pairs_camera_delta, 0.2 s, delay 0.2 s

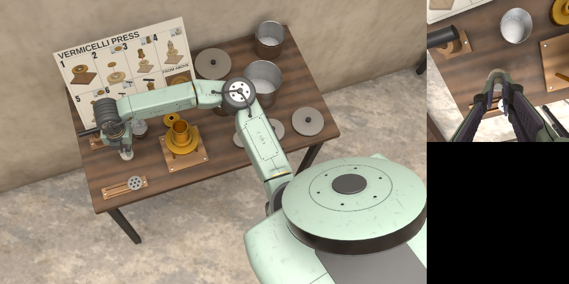R -287 22 1430, 0 39 92, 100 -3 1, 14. Base. Camera 1419, 0 -40 -92

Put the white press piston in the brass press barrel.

position x=+35 y=-30 z=-52 rotation rx=+0.0 ry=-7.1 rz=-15.7 grip=-5
